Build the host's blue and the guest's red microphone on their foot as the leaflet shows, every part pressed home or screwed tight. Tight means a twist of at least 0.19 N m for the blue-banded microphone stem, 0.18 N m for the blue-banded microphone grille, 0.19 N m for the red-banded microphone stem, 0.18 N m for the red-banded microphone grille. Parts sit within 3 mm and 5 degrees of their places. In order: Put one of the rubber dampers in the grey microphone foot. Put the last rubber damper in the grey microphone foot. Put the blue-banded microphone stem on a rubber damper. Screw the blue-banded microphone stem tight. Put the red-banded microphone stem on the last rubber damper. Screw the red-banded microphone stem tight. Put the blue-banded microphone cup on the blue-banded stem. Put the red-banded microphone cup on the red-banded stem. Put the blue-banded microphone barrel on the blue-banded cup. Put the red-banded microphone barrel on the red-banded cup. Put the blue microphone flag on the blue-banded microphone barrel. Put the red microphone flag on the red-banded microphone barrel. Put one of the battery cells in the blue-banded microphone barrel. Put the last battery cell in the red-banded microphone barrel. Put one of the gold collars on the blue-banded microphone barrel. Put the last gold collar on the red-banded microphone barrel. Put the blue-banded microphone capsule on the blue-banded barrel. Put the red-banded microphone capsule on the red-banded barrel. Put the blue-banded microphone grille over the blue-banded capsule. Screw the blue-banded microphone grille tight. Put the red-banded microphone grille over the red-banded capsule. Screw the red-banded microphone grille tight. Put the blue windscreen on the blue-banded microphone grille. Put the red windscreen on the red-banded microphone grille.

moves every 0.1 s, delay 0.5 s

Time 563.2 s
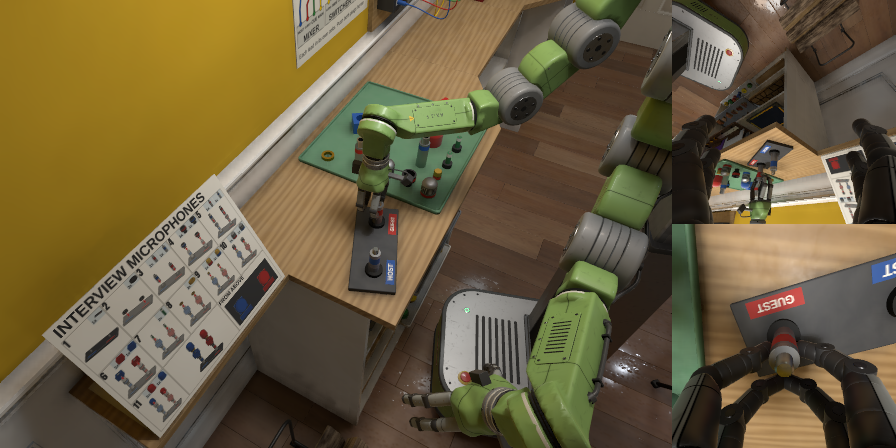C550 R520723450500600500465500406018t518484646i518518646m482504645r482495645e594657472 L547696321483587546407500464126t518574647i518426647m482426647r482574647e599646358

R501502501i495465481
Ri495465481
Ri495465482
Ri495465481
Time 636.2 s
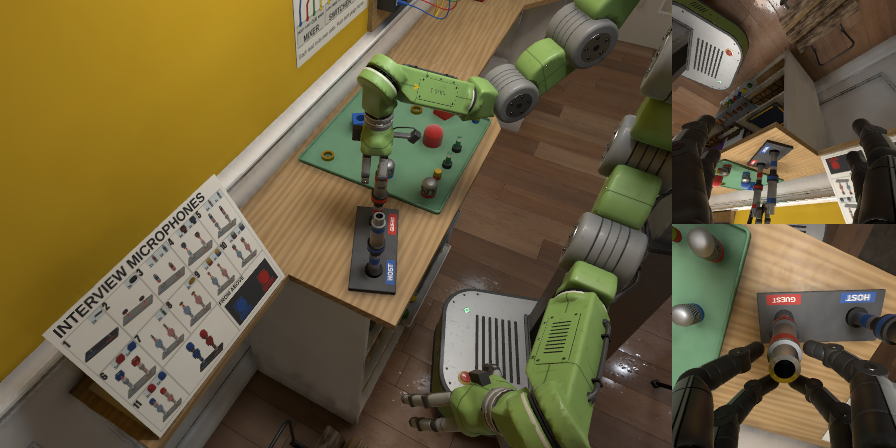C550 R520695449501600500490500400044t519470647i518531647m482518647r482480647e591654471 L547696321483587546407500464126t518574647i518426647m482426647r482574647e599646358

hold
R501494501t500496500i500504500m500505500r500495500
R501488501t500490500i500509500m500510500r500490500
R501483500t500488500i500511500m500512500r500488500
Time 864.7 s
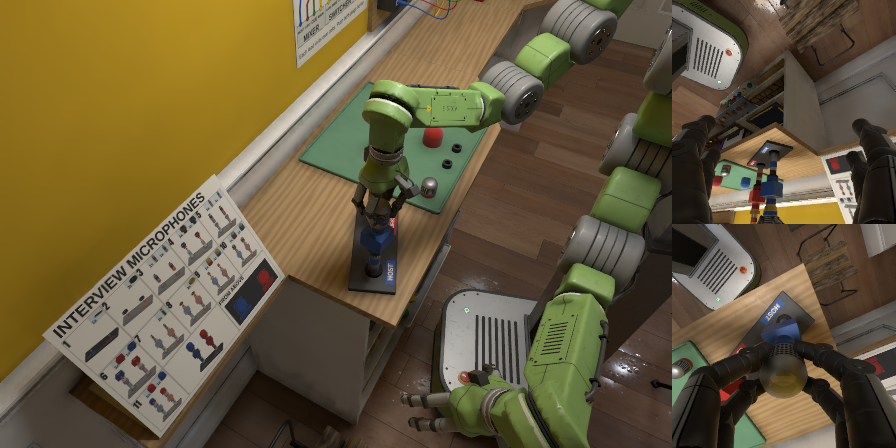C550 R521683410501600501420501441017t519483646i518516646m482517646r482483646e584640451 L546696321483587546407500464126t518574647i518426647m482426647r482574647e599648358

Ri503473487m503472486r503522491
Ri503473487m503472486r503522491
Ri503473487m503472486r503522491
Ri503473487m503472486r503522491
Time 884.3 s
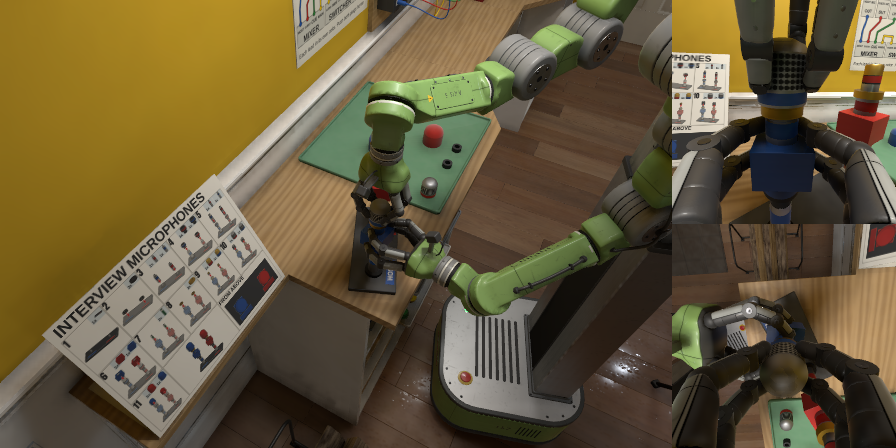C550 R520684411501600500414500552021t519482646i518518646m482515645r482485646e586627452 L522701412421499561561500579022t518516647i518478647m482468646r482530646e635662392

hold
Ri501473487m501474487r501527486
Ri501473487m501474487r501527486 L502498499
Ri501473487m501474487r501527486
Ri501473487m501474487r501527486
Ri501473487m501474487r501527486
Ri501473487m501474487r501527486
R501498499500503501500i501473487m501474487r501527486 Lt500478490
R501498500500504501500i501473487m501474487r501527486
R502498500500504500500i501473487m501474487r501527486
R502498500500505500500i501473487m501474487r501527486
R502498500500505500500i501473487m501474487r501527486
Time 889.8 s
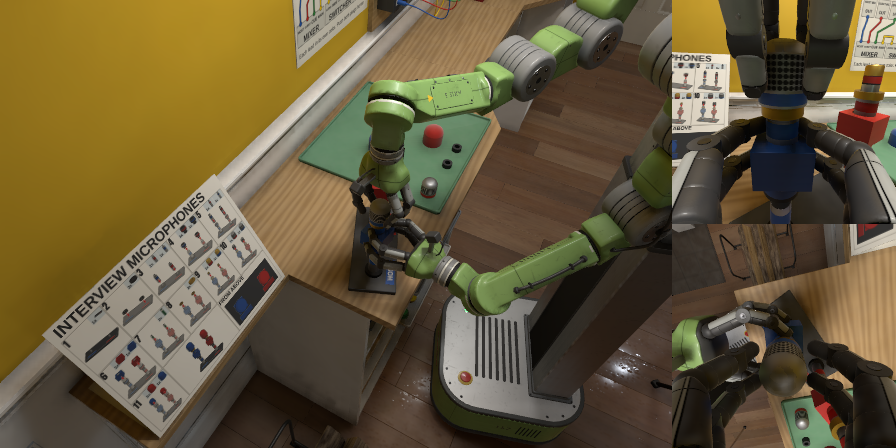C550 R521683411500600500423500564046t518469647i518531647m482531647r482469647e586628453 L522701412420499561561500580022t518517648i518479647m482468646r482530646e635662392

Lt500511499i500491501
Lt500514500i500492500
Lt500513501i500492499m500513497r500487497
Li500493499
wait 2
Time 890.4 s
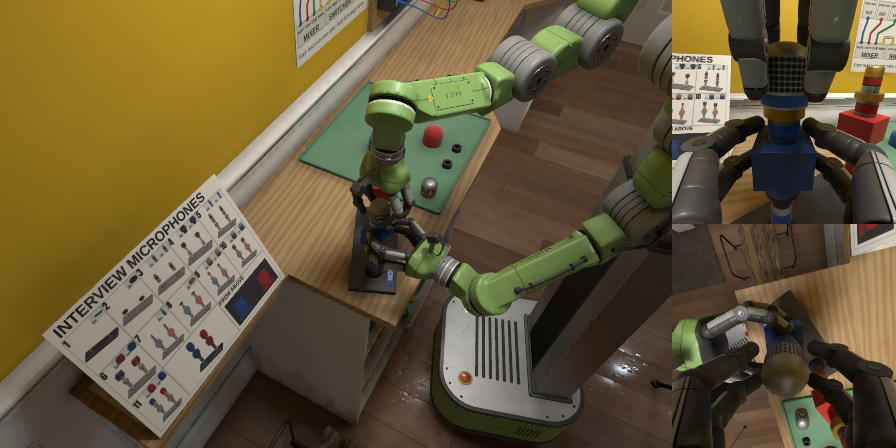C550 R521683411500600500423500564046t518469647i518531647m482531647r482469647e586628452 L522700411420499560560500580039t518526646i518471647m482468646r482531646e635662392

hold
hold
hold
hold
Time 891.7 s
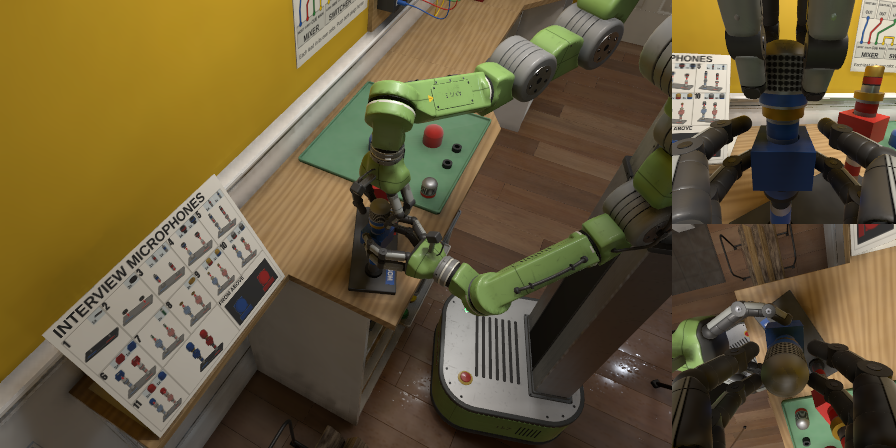C550 R521683411500600500423500564046t518469647i518531647m482531647r482469647e586628453 L522701412420499560560500580063t518540647i518461647m482468646r482531646e635662392

L499499499500514500500
L499499499500514500500
L499499499500514500500
L499499500499514500500
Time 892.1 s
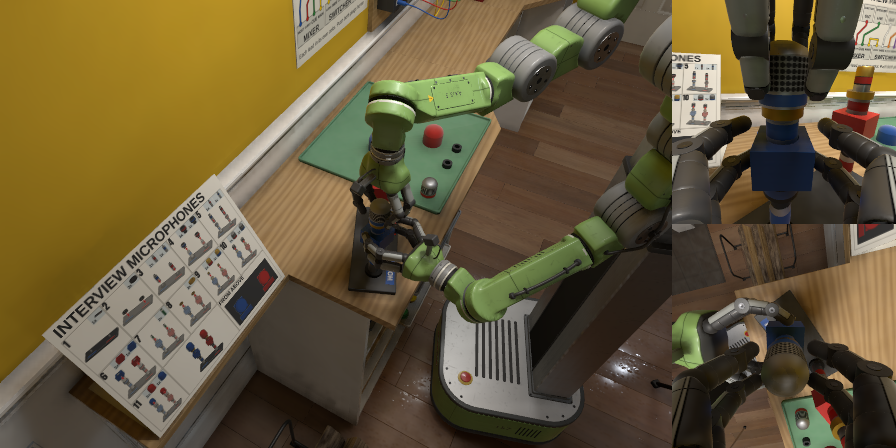C550 R521683411500600500423500564046t518469647i518531647m482531647r482469647e586628453 L522701412429499570570500571064t518540647i518460647m482467646r482530646e629663391

L499499500499514500500
L500499500500514500500
L499499500500514500500
L499499500499514500500
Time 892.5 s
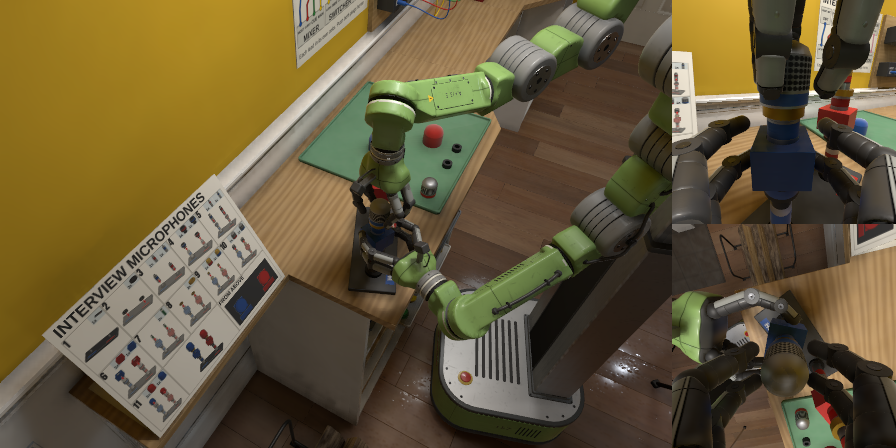C550 R521683411500600500423500564046t518469647i518531647m482531647r482469647e586628453 L522701411445498583583500555065t518540647i518459647m482467646r482530646e617664387

L499499500499514500500
L499499500500514500500
L499499500500514500500
L499499501499514500500
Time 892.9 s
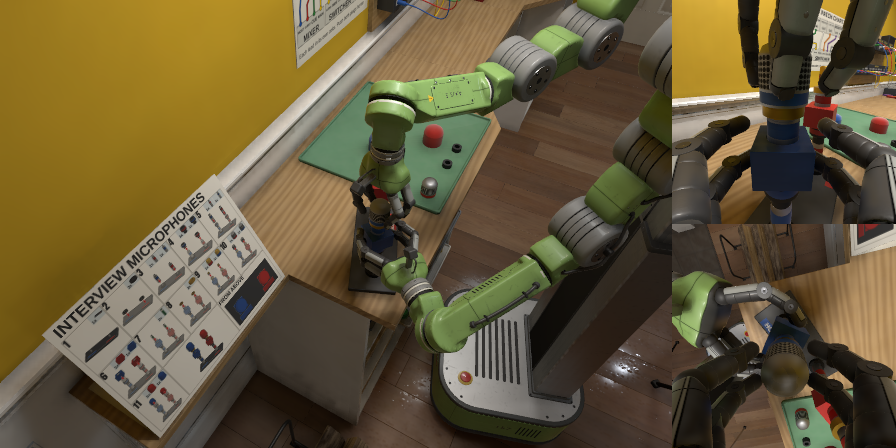C550 R521683411500600500423500564046t518469647i518531647m482531647r482469647e586628453 L522701411463498593593500537065t518540647i518459647m482467646r482530646e606664381

L499499501499514500500
L499499501500514500500
L499499500500514500500
L499498501499511500500
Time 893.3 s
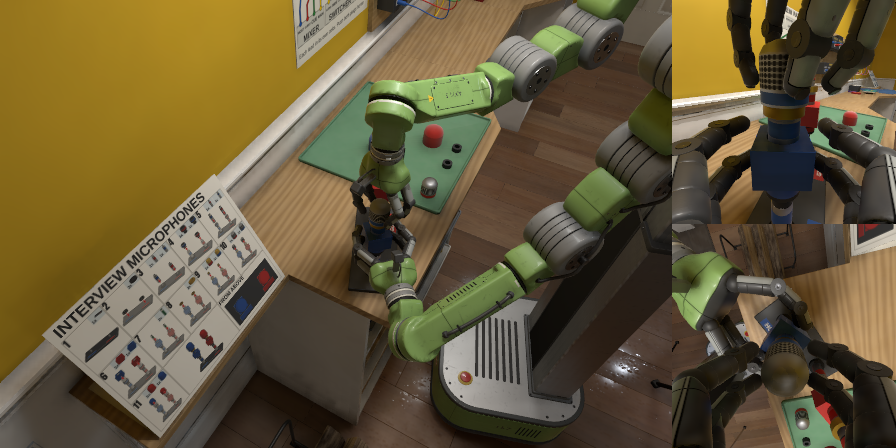C550 R521683411500600500423500564046t518469647i518531647m482531647r482469647e586628453 L522701411482498598598500518065t518540647i518459647m482467646r482530646e592661376

L500498501499508500500
hold
hold
hold
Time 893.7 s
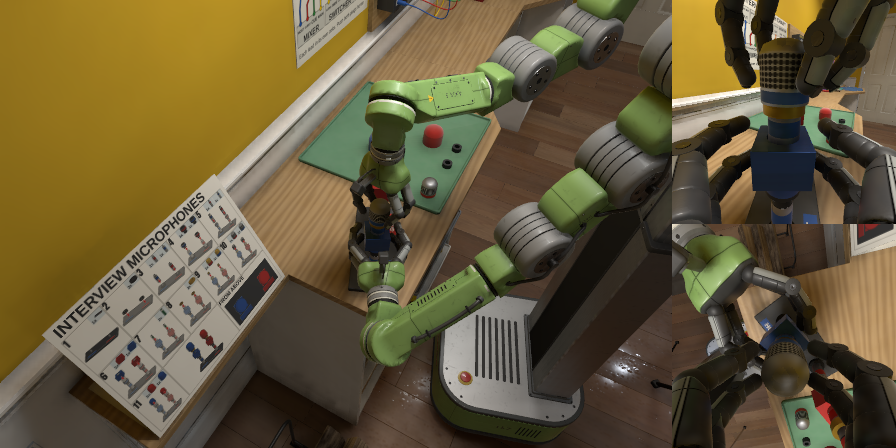C550 R521683411500600500423500564046t518469647i518531647m482531647r482469647e586628453 L522701411503498600600500497065t518540647i518459647m482467646r482531646e576655370

hold
hold
Lm500507499r500493499
Lm500501500r500499500
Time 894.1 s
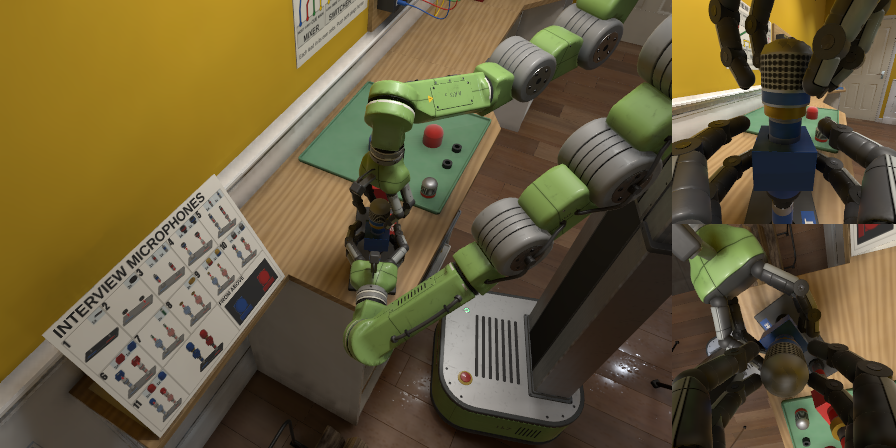C550 R521683411500600500423500564046t518469647i518531647m482531647r482469647e586628453 L521701410510498599600500490065t518540647i518459647m482468646r482531646e570651369

Lt500501500i500499500m500499500r500501500
Lt500502500i500498500m500498500r500501500
Lt500503500i500497500m500498500r500502500
Lt500504500i500496500m500497500r500503500
Lt500508500i500491500m500487500r500513500
Lt500513500i500487500m500482500r500519500
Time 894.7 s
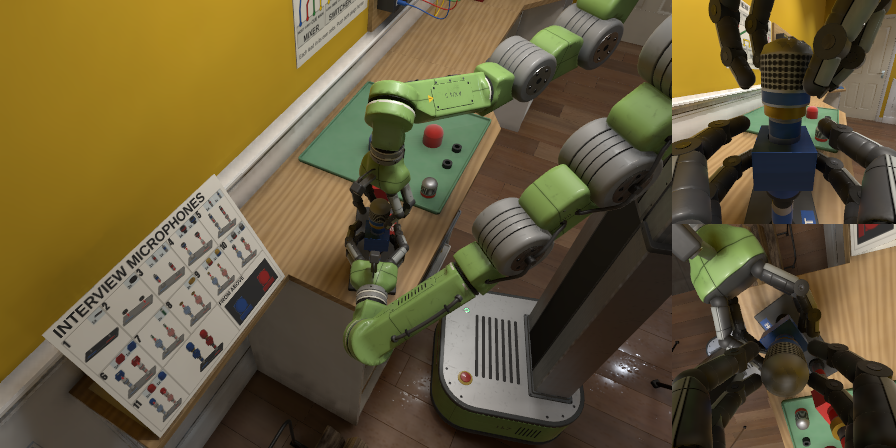C550 R521683411500600500423500564046t518469647i518531647m482531647r482469647e586628453 L521701410510498599600500490066t518541647i518459647m482466646r482533647e570651369

Lt500513500i500487500m500482500r500519500
Lt500507500i500492500m500488500
Li500498500
hold
hold
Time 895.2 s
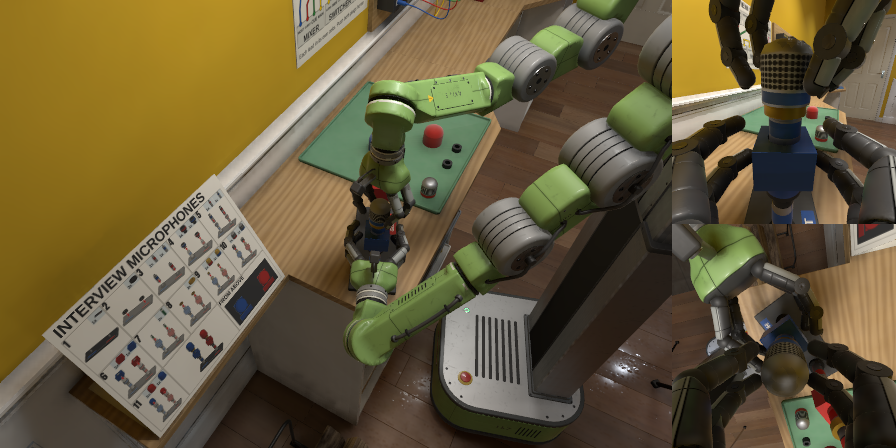C550 R521683411500600500423500564046t518469647i518531647m482531647r482469647e586628453 L521701410510498599600500490084t518549647i518450647m482456647r482544647e570651369

hold
hold
hold
R501495501 L501498495500499500500
R501491501 L500498487500497500500
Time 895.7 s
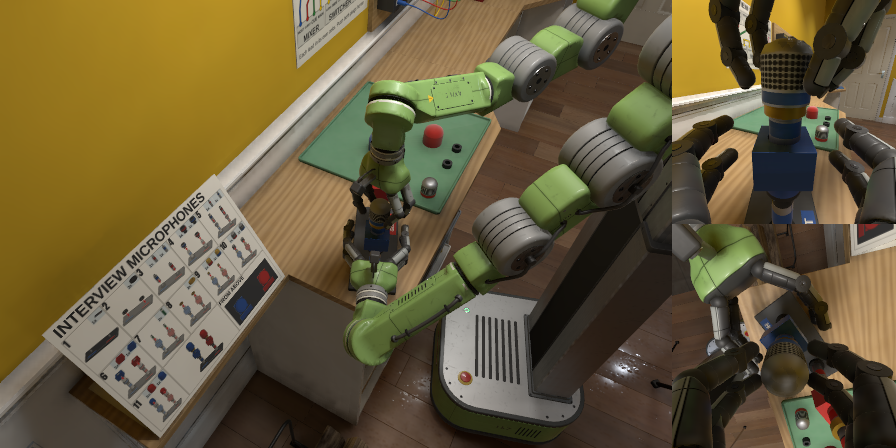C550 R521683411500600500423500564046t518469647i518531647m482531647r482469647e586628453 L521701410510498599600500490097t518556647i518443647m482444647r482556647e570651369

R501485501 L500498478499494500500
R502479501500501500500 L501499473499491500500
R502472501500502500500 L504499473500488501500
R503469504500503500500 L507499476500487501500e530514499
R507476518500504500500 L516499484500486500500
R513487534500506500500 L524499491501485500500
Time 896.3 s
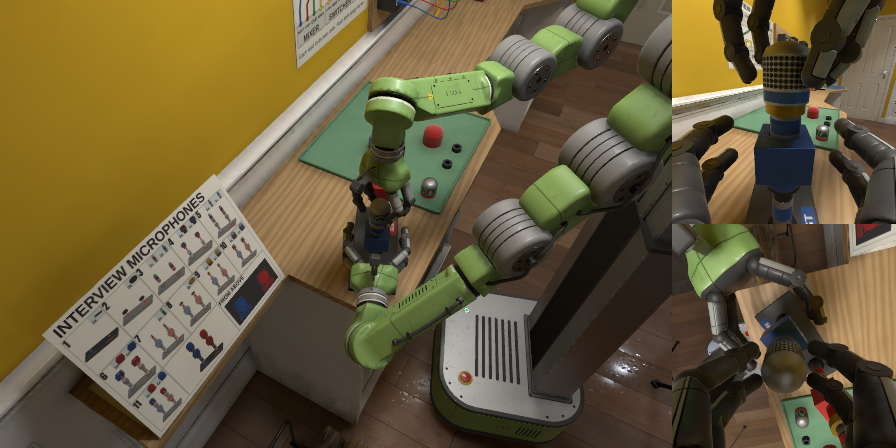C550 R520681411500600500423500564046t518469647i518531647m482531647r482469647e586627453 L521701406507498600600499493097t518556647i518443647m482444647r482556647e571651366

R517496544500506500500 L531499495501486500500
R519502547501506500500 L534498497500487500500
R518506547501506499500 L533498502501489500500
R516507547501506499500 L530499510501491501500
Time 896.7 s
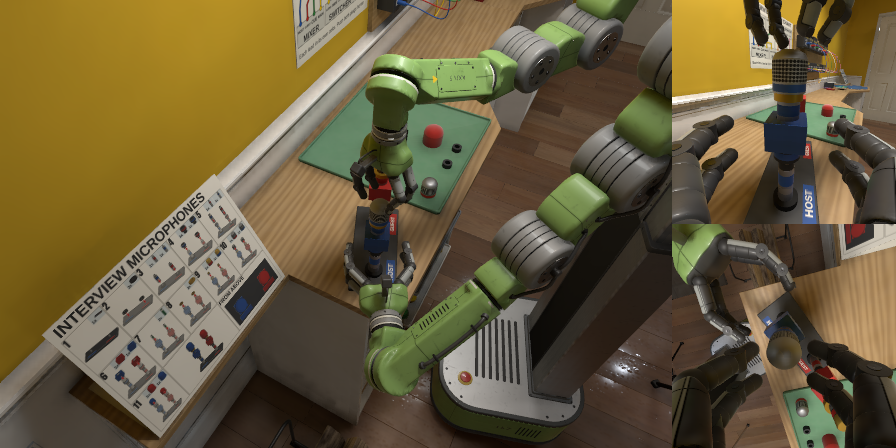C550 R521670412500600500425500566046t518469647i518531647m482531647r482469647e587622454 L522701395489499599599500511097t518556647i518443647m482444647r482556647e585657366

R515507546501506499500 L527500521501493500500
R516507546501506499500 L525500531501495500500
R518510546500506499500 L520500535501495500500
R520514544500506500500 L514500534500495501500
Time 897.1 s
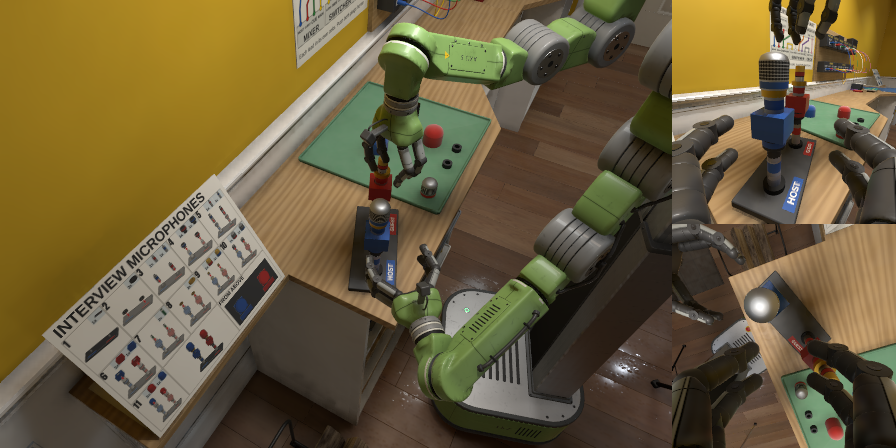C550 R528668430499600499431500573046t518469647i518531647m482531647r482469647e597626466 L534701393469500595595500531097t518556647i518443647m482444647r482556647e606662377

R522521539501506500500 L509500529500496501500
R523528532501506499500 L506500522501497500500
R523535524501506499500 L504500514
R523539518501506500500 L502500509500499500500
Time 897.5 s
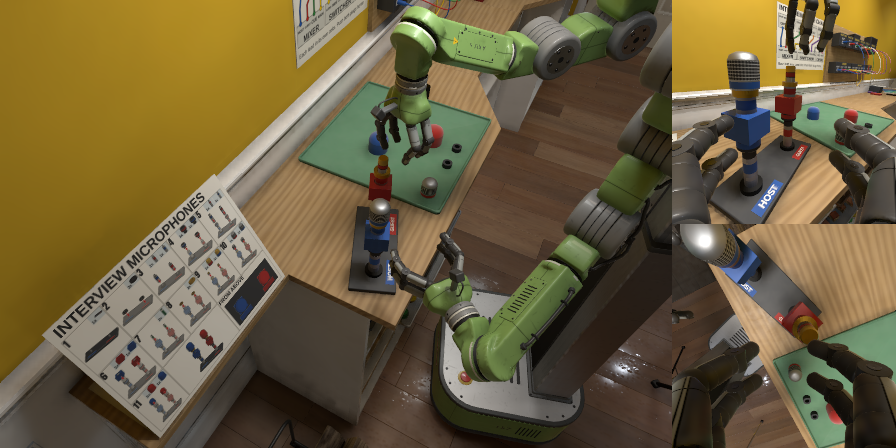C550 R534671450500600499438500579046t518469647i518531647m482531647r482469647e607630475 L545701402459499591591499541097t518556647i518443647m482444647r482556647e621662391

R523541516501505500500 L501499505
R523540516500503500500
R523540516
R523541516 L501500500
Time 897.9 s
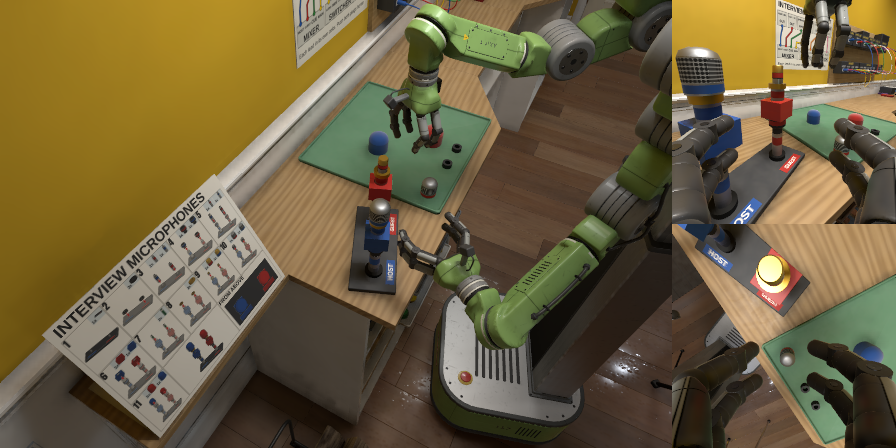C550 R543681466500600499445501584046t518469647i518531647m482531647r482469647e619637481 L548701414454499589589500546097t518556647i518443647m482444647r482556647e629661396

R520541513
R515540509
R509537505
R504533502
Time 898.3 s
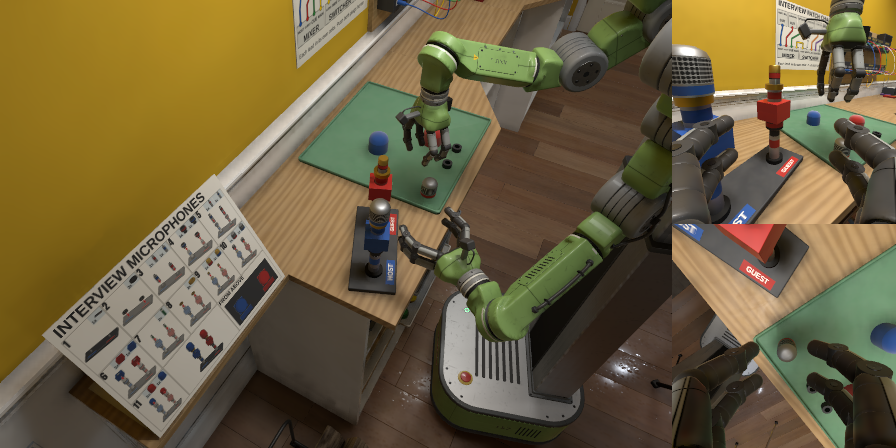C550 R553699473500600499451500587046t518469647i518531647m482531647r482469647e631645483 L548700416454499589589500546097t518556647i518443647m482444647r482556647e631661396

R501527500
R500521500
R500513500
R501507500
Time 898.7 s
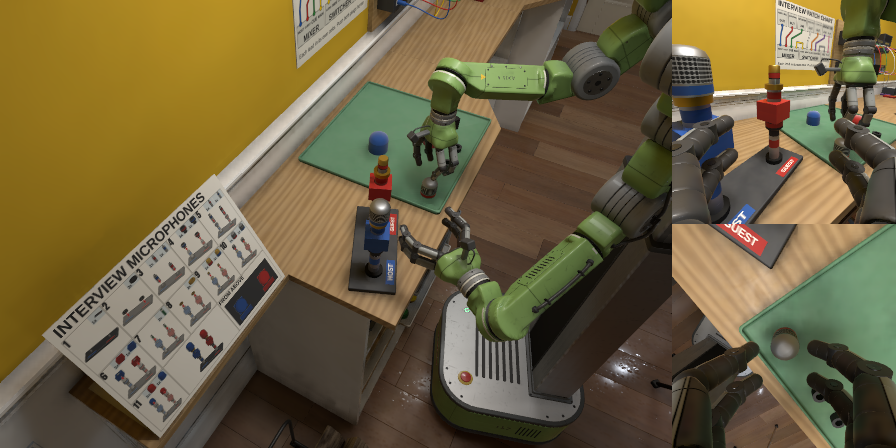C550 R560717478500600499451501587046t518469647i518531647m482531647r482469647e637650484 L548700416454499589589500546097t518556647i518443647m482444647r482556647e631661396

R501503500
hold
hold
hold
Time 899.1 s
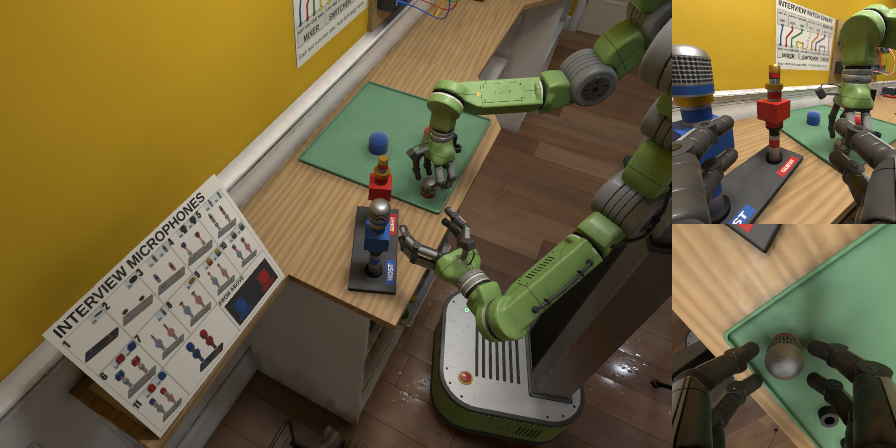C550 R560728478500600500451500587046t518469647i518531647m482531647r482469647e636653484 L548701416454499589589500546097t518556647i518443647m482444647r482556647e631661396

hold
hold
R499500499 L500500499
hold
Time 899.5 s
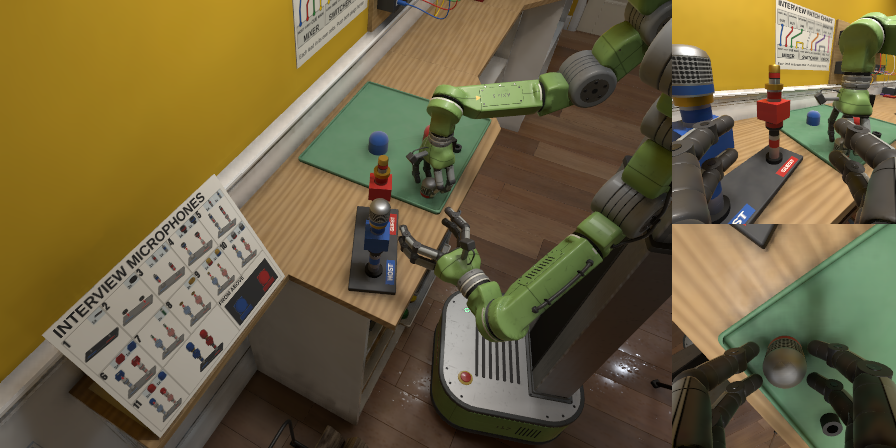C550 R561729478500600500451500587046t518469647i518531647m482531647r482469647e637653484 L548701416454499589589500546097t518556647i518443647m482444647r482556647e631661396

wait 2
R501501500
R501503501
R501504501
R501504501
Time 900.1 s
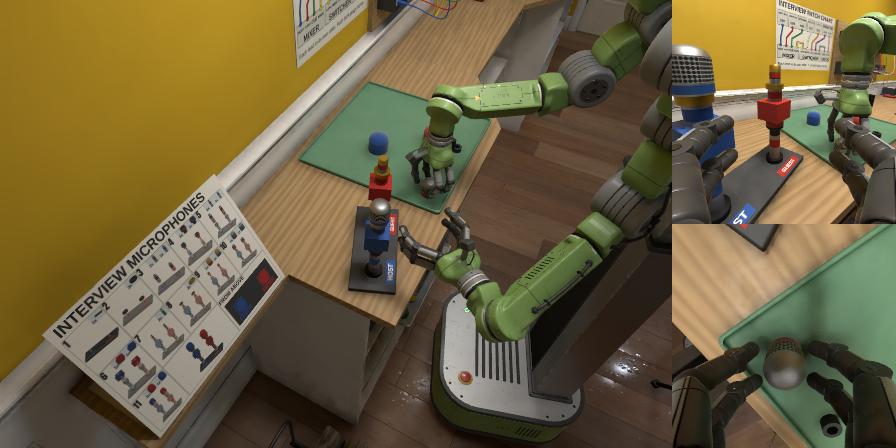C550 R560729478500600500451500587046t518469647i518531647m482531647r482469647e636653484 L548701415454499589589500546097t518556647i518443647m482444647r482556647e630661396

R501503500
hold
hold
hold
Rt500506500i500494500m500494500r500506500
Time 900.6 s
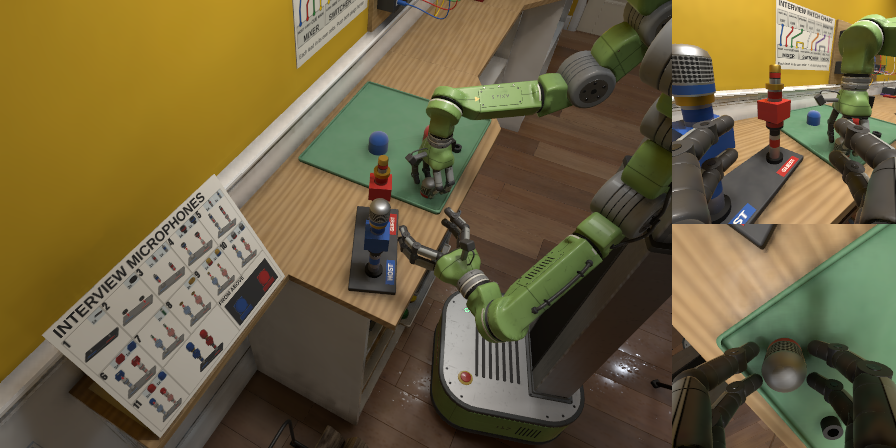C550 R560731478500600499451500587046t518469647i518531647m482531647r482469647e636654484 L548701415454499589589500546097t518556647i518443647m482444647r482556647e630661396

hold
Rt500506500i500494500m500494500r500506500
Rt500506500i500494500m500494500r500506500
Rt500506500i500494500m500494500r500506500
Rt500506500i500494500m500494500r500506500
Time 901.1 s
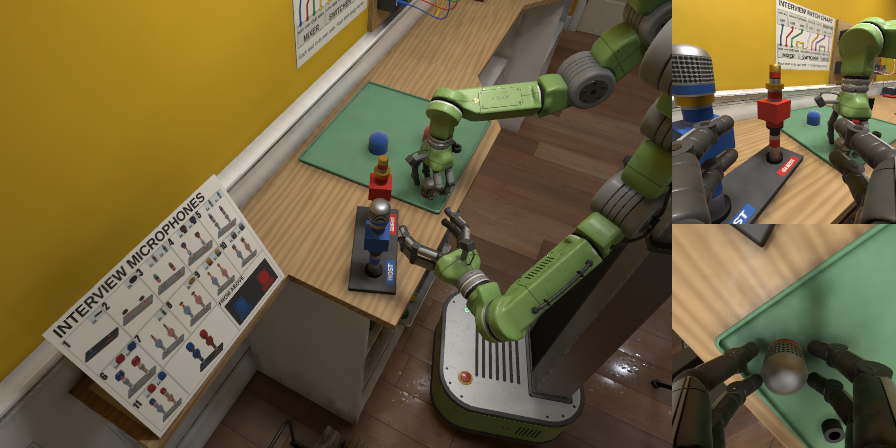C550 R560731478500600500451500587044t518470647i518530647m482530647r482470647e636654484 L548701415454499589589500546097t518556647i518443647m482444647r482556647e630661396

Rt500506500i500494500m500494500r500506500
Rt500500499i500499499m500499499r500506499
Rt500506498i500492497m500492497r500508497
Rt500514494i500480492m500480492r500518492
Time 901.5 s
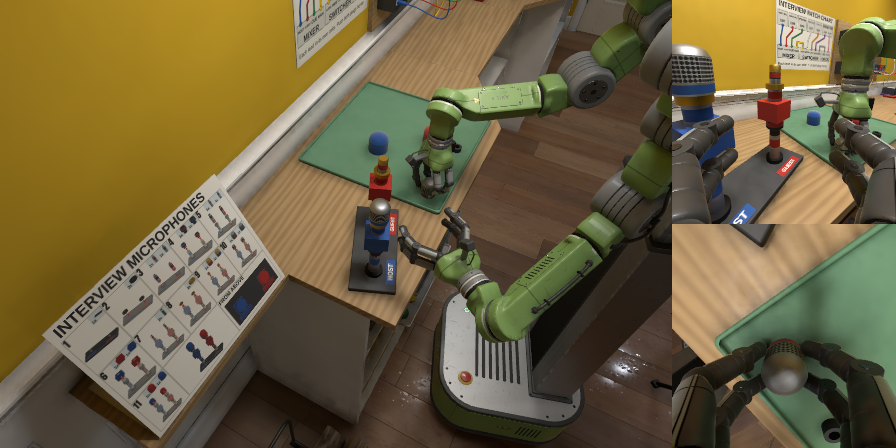C550 R560731478500600500451500587028t518478647i518522647m482522647r482478647e636654484 L548701415454499589589500546097t518556647i518443647m482444647r482556647e630661396

Rt500520492i500472488m500472488r500525488
Rt500514494i500478491m500478491r500520491
Rm500480492
hold
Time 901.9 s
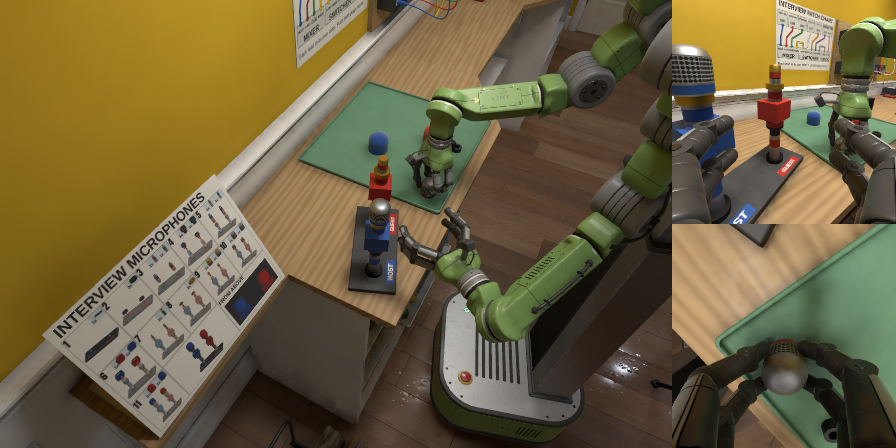C550 R560731478500600500451500587024t518480647i518520647m482521647r482482647e636654484 L548701415454499589589500546097t518556647i518443647m482444647r482556647e630661396

Rr500520491
hold
hold
R500497500
R500494500
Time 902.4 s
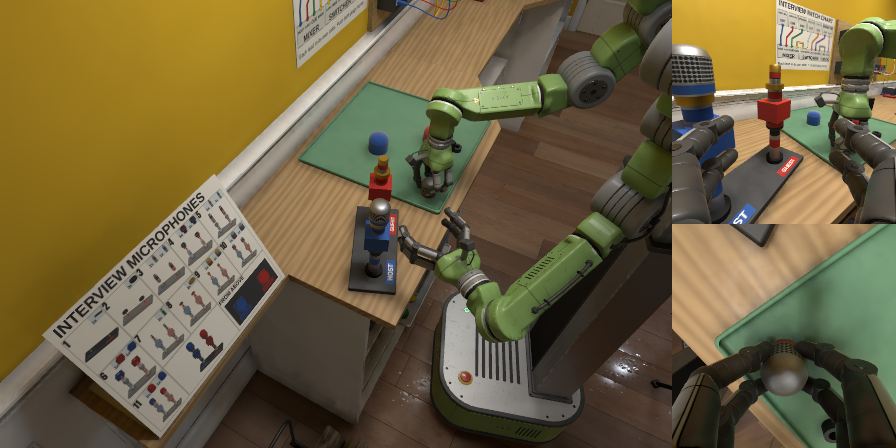C550 R560731478500600500451500587019t519483646i518518646m482518646r482483646e636654484 L548701415454499589589500546097t518556647i518443647m482444647r482556647e630661396

R501488500
R501483500
R499476500
R497471499
R492467495i501477490m501479491r501522490
R488464491t499515494i501475489m501476490r501524489
R484461489t499517493i501472487m501474488r501527487
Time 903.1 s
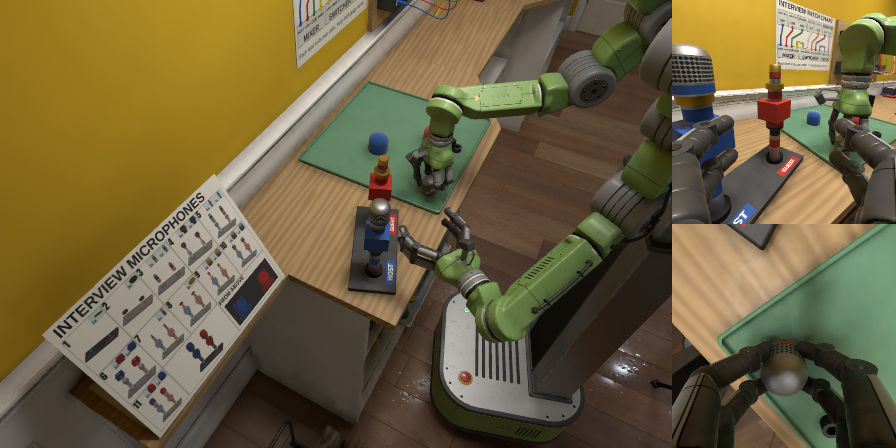C550 R560728478500600499451500587019t519483646i518518646m482518646r482483646e637652484 L548701415454499589589500546097t518556647i518443647m482444647r482556647e630661396

R482459489t499518492i501471486m501473487r501528486
R482459489i501471486m501473487r501528486
R482458488t499516493i501474488m501476489r501525488
R483459488500498499500t499514494i501476490m501478491r501523490
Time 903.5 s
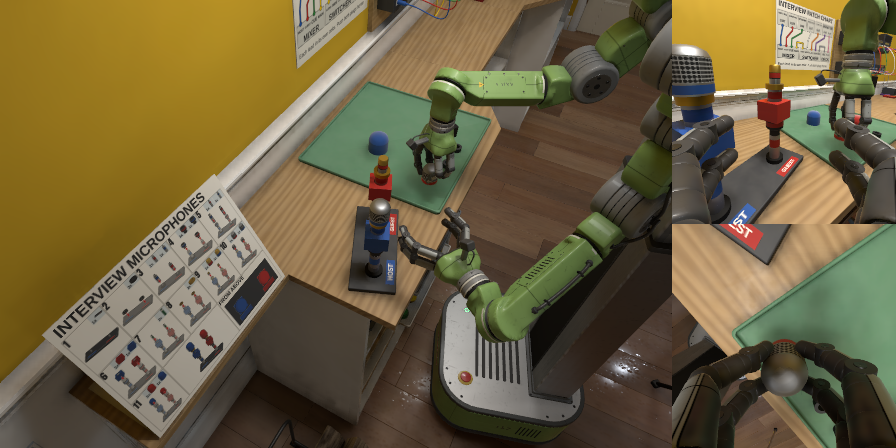C550 R558715477499600500451500587019t519483646i518518646m482518646r482483646e634649484 L548701415454499589589500546097t518556647i518443647m482444647r482556647e630661396

R482458489500495500500t499512496i501480492m501482493r501520492
R482458488500493500500t499512495i501479491m501482492r501520491
R481459486500492500500i501479491m501481492r501520491
R478464482500492500500i501479491m501481492r501520491
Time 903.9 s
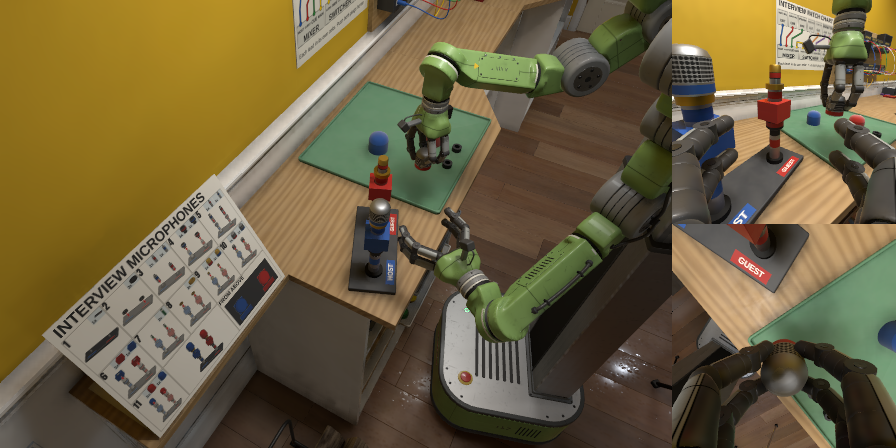C550 R550697472499600500451500587018t519484646i518518646m482517646r482483646e626643482 L548701415454499589589500546097t518556647i518443647m482444647r482556647e630661396

R475472477500492500500i501479491m501482492r501521491
R474481473500492500500i501479491m501482492r501521491
R474488471500491500500t498513495i501478491m501480492r501522491
R476495474500491500500t498515494i501475489m501477490r501525489
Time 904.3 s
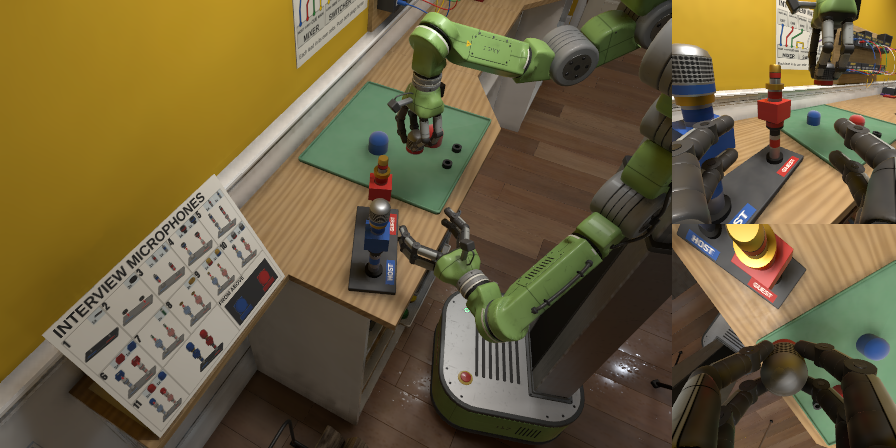C550 R542679466500600500444500583019t519483646i518518646m482517646r482483646e615634480 L548701415454499589589500546097t518556647i518443647m482444647r482556647e630661396

R481500479499492501500t498517492i501472487m501475488r501527487e481491490
R489507487499495501500t499518492i501471486m501473488r501528486
R496512495499497501500i501472486m501474487r501528486
R500511499i502472486m502474487r502528486
